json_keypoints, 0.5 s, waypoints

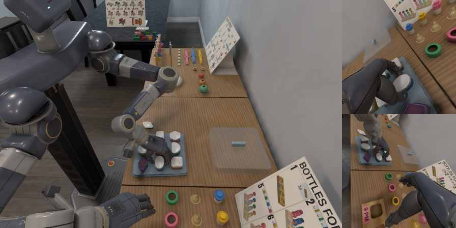R 400 -361 213, 0 0 -100, 50 86 0, 96, tips 15 -12 123, 21 106 124, 4 106 125, -13 107 122, -28 104 102. L 401 -72 49, 3 -2 -100, -98 -20 -2, 42, tips 15 -18 124, 24 -75 125, 7 -76 125, -10 -40 60, -22 -40 54. Camera 564 -514 759, -17 71 -68, 97 22 -2
{"right": {"points": [399.9, -360.6, 332.6, 370.9, -411.0, 212.6, 429.3, -310.8, 212.5], "thumb": [15.0, -12.0, 123.1], "index": [21.1, 105.6, 124.2], "middle": [4.0, 106.2, 125.3], "ring": [-12.5, 106.7, 121.6], "little": [-28.1, 104.4, 102.2]}, "left": {"points": [397.2, -69.6, 169.0, 370.3, -78.1, 48.4, 430.8, -65.6, 49.8], "thumb": [15.0, -18.2, 124.2], "index": [23.8, -74.6, 125.4], "middle": [6.5, -75.5, 124.6], "ring": [-9.9, -40.4, 60.3], "little": [-21.8, -40.2, 54.5]}}

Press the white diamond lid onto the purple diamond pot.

{"right": {"points": [400.0, -360.6, 332.3, 371.0, -411.0, 212.4, 429.4, -310.8, 212.2]}, "left": {"points": [376.6, -31.9, 197.2, 344.0, -42.6, 76.4, 415.8, -23.1, 78.2], "thumb": [15.0, -12.2, 124.2], "index": [23.8, -81.3, 125.3], "middle": [6.5, -82.0, 125.4], "ring": [-9.9, -40.3, 65.9], "little": [-21.2, -39.2, 59.4]}}
